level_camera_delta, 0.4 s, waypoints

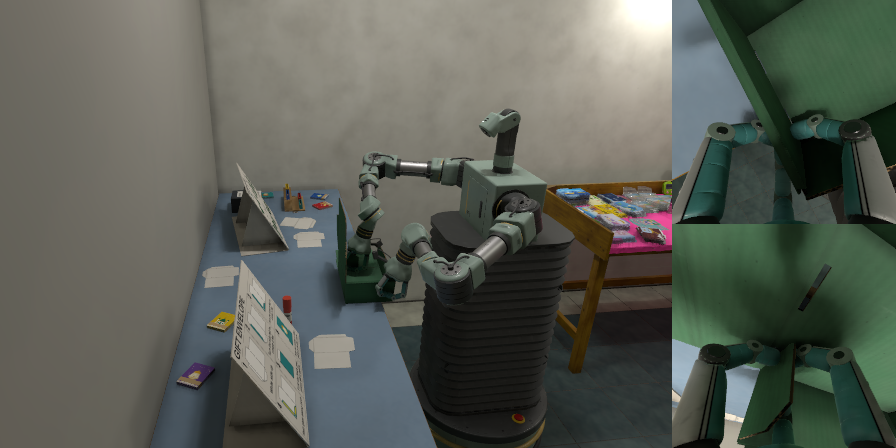R 57 893 1636, -30 95 -2, 1 -2 -100, 0, tips 0 -13 130, 3 2 131, -7 2 131. L 162 872 1421, -38 92 4, -11 -8 99, 7, tips 0 16 132, 6 -6 128, -7 -6 127. Base. Camera 896, 0 40 92, 100 0 0

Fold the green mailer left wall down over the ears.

R501520503501500500501t500513493i485491486m518491485 L498500505500500500493t500489497i487513489m514512487 B500500500
